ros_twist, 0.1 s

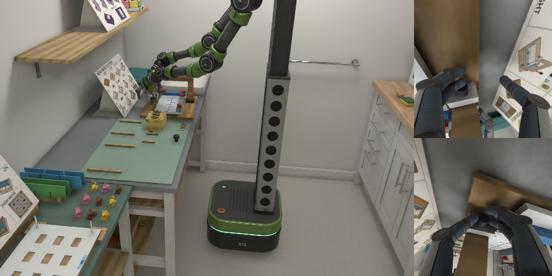R 639 -167 47, -9 47 -88, -88 -45 -15, 15, tips 0 -17 146, 12 15 147, -12 16 147. L 664 -51 53, 26 -27 -93, 96 1 27, 59, tips 0 39 145, 12 -37 147, -12 -38 146. Base. Camera 68 2134 949, 8 -88 -46, -99 -11 3

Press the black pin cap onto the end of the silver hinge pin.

right_twist: {linear: {x: 0.000, y: 0.000, z: 0.000}, angular: {x: 0.00, y: 0.00, z: 0.00}}
right_gripper: {position: 0.011}
right_thumb: {thumb_x: 0.000, thumb_y: 0.027, thumb_z: -0.002}
right_index: {index_x: 0.000, index_y: -0.010, index_z: 0.000}
right_middle: {middle_x: 0.000, middle_y: -0.012, middle_z: -0.005}
left_twist: {linear: {x: 0.000, y: 0.000, z: 0.000}, angular: {x: 0.00, y: 0.00, z: 0.00}}
left_gripper: {position: 0.059}
left_thumb: {thumb_x: 0.000, thumb_y: 0.000, thumb_z: 0.000}
left_index: {index_x: 0.000, index_y: 0.000, index_z: 0.000}
left_middle: {middle_x: 0.000, middle_y: 0.000, middle_z: 0.000}
cmd_vel: {linear: {x: 0.000, y: 0.000}, angular: {z: 0.00}}
